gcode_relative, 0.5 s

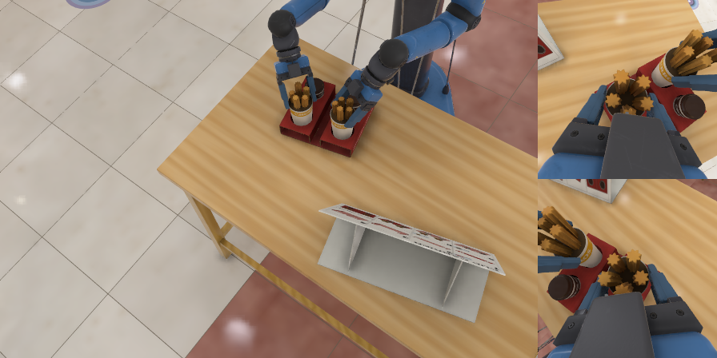R 536 -92 126, 46 47 -75, 71 -70 1, 71. L 520 41 127, 54 -37 -76, -56 -83 0, 71. Camera 1313 466 1436, -34 -34 -88, -52 85 -12

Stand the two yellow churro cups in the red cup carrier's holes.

T1 G91 G1 X0.3 Y-0.1 Z-24.4 A0.0 B0.0 C0.0 S85.6
T2 G91 G1 X0.4 Y-0.2 Z-23.1 A0.0 B0.0 C0.0 S85.9
